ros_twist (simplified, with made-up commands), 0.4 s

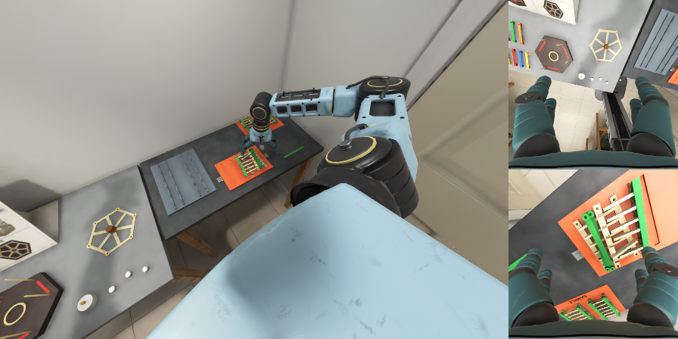R 408 -409 871, 3 -1 -100, 70 71 2, 112, tips 19 -75 126, 19 73 127, -19 72 127, -19 -72 127. L 533 249 1180, 0 0 -100, 0 -100 0, 112, tips 19 66 131, 19 -66 131, -19 -66 131, -19 66 131. Base. Head -47 57. Camera 102 -52 1432, 38 -40 -84, -73 -69 0

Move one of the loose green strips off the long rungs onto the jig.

right_twist: {linear: {x: -0.004, y: -0.003, z: -0.006}, angular: {x: -0.01, y: -0.05, z: 1.27}}
right_gripper: {position: 0.112}
right_thumb: {thumb_x: 0.000, thumb_y: 0.000, thumb_z: 0.000}
right_index: {index_x: 0.000, index_y: 0.000, index_z: 0.000}
right_middle: {middle_x: 0.000, middle_y: 0.000, middle_z: 0.000}
right_ring: {ring_x: 0.000, ring_y: 0.000, ring_z: 0.000}
left_twist: {linear: {x: 0.000, y: 0.000, z: 0.000}, angular: {x: 0.00, y: 0.00, z: 0.00}}
left_gripper: {position: 0.112}
left_thumb: {thumb_x: 0.000, thumb_y: 0.000, thumb_z: 0.000}
left_index: {index_x: 0.000, index_y: 0.000, index_z: 0.000}
left_middle: {middle_x: 0.000, middle_y: 0.000, middle_z: 0.000}
left_ring: {ring_x: 0.000, ring_y: 0.000, ring_z: 0.000}
cmd_vel: {linear: {x: 0.000, y: 0.000}, angular: {z: 0.000}}
head: {pan: 0.00, tilt: 0.00}
